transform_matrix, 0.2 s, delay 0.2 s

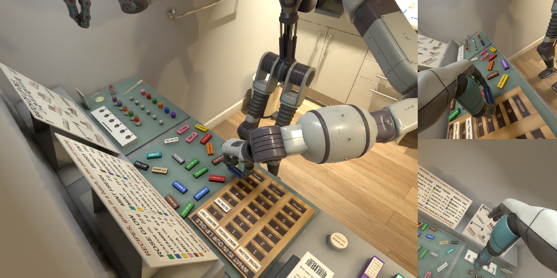R 696 -121 547, 0 0 -100, 100 0 0, 119, tips 21 -13 152, 30 130 154, 6 130 155. L 579 243 84, 1 0 -100, 2 100 0, 33, tips 21 -22 153, 22 -95 154, 8 -56 79. Camera 1001 579 782, -47 -52 -71, -71 70 -4
right matrix: 0.000 1.000 -0.001 0.696 1.000 0.000 0.003 -0.121 0.003 -0.001 -1.000 0.547; gripper: 0.119; thumb: 0.021 -0.013 0.152; index: 0.030 0.130 0.154; middle: 0.006 0.130 0.155
left matrix: -1.000 0.021 0.009 0.579 0.021 1.000 0.000 0.243 -0.009 0.000 -1.000 0.084; gripper: 0.033; thumb: 0.021 -0.022 0.153; index: 0.022 -0.095 0.154; middle: 0.008 -0.056 0.079

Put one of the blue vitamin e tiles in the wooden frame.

right matrix: 0.001 1.000 -0.001 0.696 1.000 -0.001 0.001 -0.121 0.001 -0.001 -1.000 0.547
left matrix: -0.999 0.045 0.000 0.551 0.045 0.999 0.003 0.288 0.000 0.003 -1.000 0.059; gripper: 0.018; thumb: 0.023 -0.036 0.151; index: 0.024 -0.081 0.152
